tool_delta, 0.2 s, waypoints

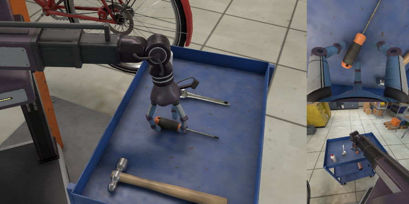R 62 757 715, 18 97 -18, -30 -12 -95, 68, tips 0 -42 147, 36 21 147, -36 21 147. Camera 1591, 1 68 73, 100 -1 0

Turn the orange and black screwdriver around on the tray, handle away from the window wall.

R498499510513475500501t500500500i500500500m500500500
